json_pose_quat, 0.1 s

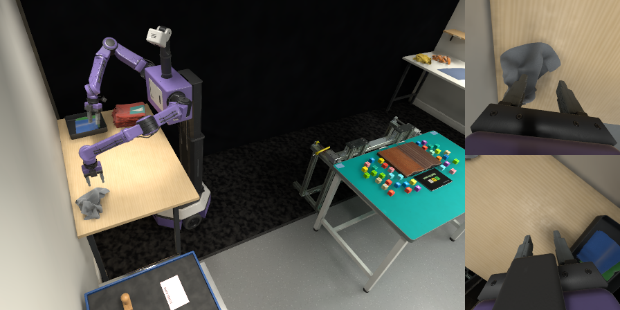R 497 -168 1005, 22 23 -95, 64 -77 -5, 44. L 630 283 924, 0 0 -100, -99 12 0, 60. Base. Camera 761 1651 2219, -47 -60 -65, -83 56 8
{"right": {"position": [0.497, -0.168, 1.005], "rotation": [0.075, -0.930, -0.331, -0.143], "gripper": 0.044}, "left": {"position": [0.630, 0.283, 0.924], "rotation": [0.002, 0.664, -0.748, 0.001], "gripper": 0.060}, "base": [0.000, 0.000, 0.000]}

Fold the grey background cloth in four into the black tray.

{"right": {"position": [0.491, -0.143, 1.007], "rotation": [0.102, -0.898, -0.384, -0.189]}, "left": {"position": [0.633, 0.282, 0.913], "rotation": [0.001, 0.664, -0.748, 0.002]}}
